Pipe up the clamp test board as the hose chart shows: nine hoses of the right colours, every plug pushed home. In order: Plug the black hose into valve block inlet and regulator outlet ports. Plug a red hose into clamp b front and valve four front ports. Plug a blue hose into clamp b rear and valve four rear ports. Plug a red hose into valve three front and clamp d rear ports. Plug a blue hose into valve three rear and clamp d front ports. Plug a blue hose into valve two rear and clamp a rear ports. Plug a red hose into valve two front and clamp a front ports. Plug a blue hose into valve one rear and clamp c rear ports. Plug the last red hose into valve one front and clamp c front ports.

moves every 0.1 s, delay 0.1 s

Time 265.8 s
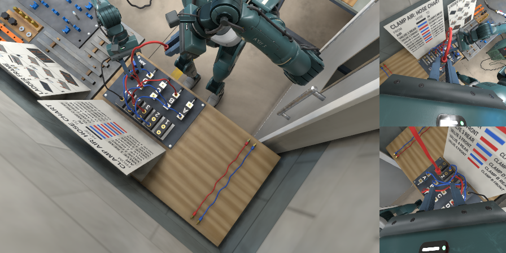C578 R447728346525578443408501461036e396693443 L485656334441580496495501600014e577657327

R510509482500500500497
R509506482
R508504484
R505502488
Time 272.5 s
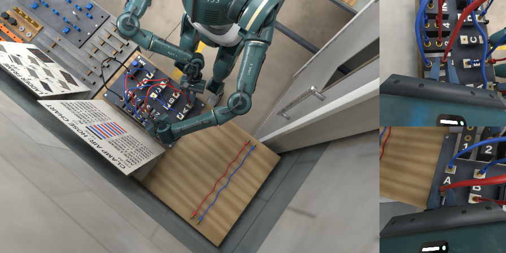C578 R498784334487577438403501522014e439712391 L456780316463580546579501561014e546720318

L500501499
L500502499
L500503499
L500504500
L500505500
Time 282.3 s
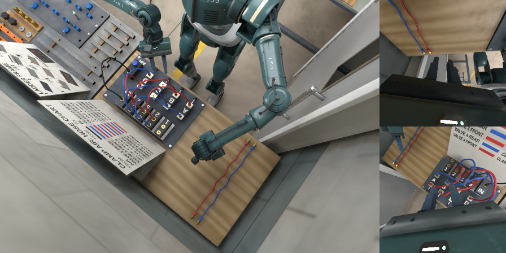C578 R470729349511581442402501482030e404685425 L538766288544586527450499586021e573698314

R478494501499495500505 L543519498507489491500
R479496502499495500500 L544522498507489491500
R479494502499495500503 L542521497507489491500
R478494503499494500500 L544520498507489491500
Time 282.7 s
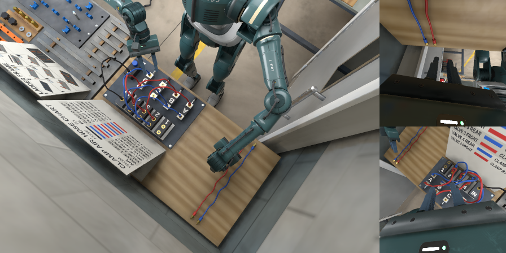C578 R459727349517580442404501474038e399687437 L558775287549574546434498575021e576704314

R477493502499494500500 L545520498507489491500
R476494502499495500500 L543524497507490491500
R477496502499495500505 L537528497506491493504
R479497502499495500500 L527531499504494495500
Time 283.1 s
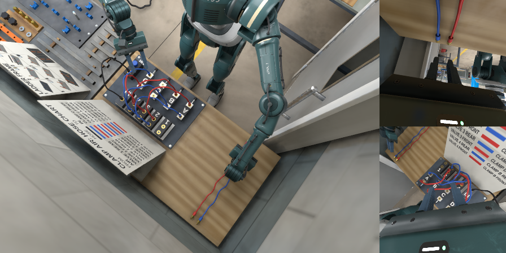C578 R451724350521579442406501467043e397689443 L575784287549563560424499565021e575711315

R482497503499496500500 L517531501502497497500
R487497502500497500500 L508525502e482524506
R492498501500498500500 L503516502
L501507500
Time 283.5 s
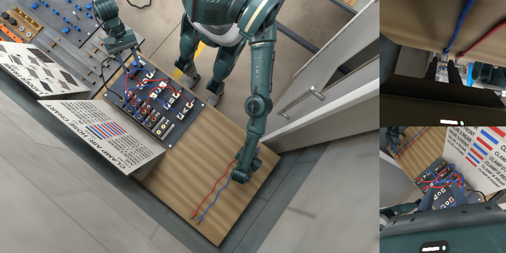C578 R444723351525578443408501461043e396691448 L581795288549559564421500561025e565725318

L500502500499500500503
L499500500499500500503
L499500500500500500494
hold
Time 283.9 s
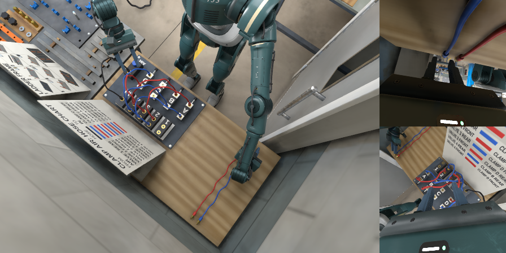C578 R444723351525578443408501461043e396691449 L581796288549560563421500561027e565726318

hold
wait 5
L499502500
L499505501
L499507501
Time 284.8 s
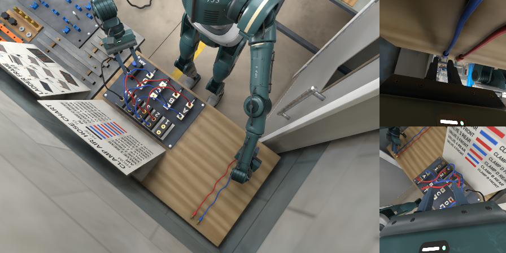C578 R444723351525578443408501461043e396691448 L581796288549560564421500561022e564727318

L500507500
L500505501
hold
L500501501
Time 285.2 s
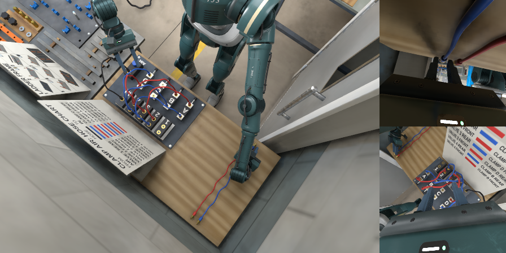C578 R444723351525578443408501461043e396691448 L581799289549560564421500561022e560731320

hold
hold
L500500500500500500478
hold
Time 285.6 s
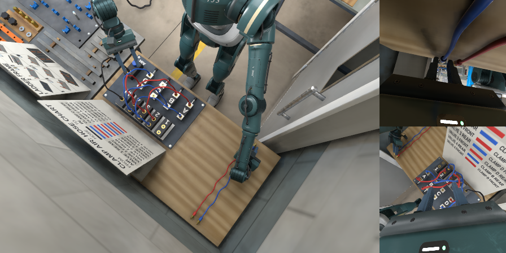C578 R444723351525578443408501461043e396691448 L581799289549560564421500561022e561731320

hold
hold
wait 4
L500498499
L499496498
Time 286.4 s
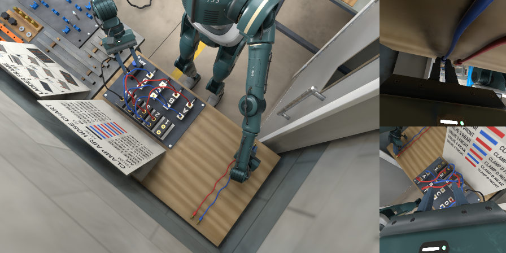C578 R444723351525578443408501461043e396691448 L581799289549560564421500561012e561731320

L499492498
L498489497499500500500
L497484495498500501500
L495480493498500502500
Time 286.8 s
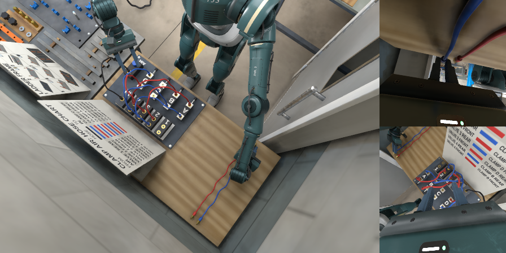C578 R444723351525578443408501461043e396691448 L580796288549560563421500561012e564727318

L494475491497500503500
L492472489496500503500
L490468487495500504500
L489464486494500505500
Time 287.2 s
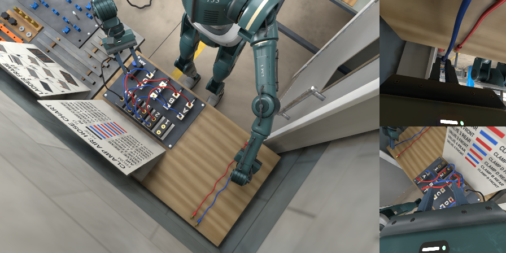C578 R444723351525578443408501461043e396691448 L578786284547565560421500561012e571716315

L487461484494500506500e509471497
L485459482493500506500
L484459481491500507500
L485460481490500507500
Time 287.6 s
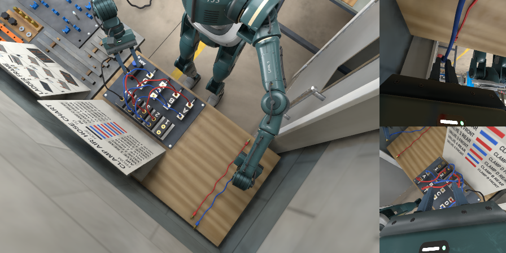C578 R444723351525578443408501461043e396691448 L572768276541575552421500562012e576702314

L485461482490500508500
L484462482490500508500
L484463483490500508500
L484464485491500508500e501479502
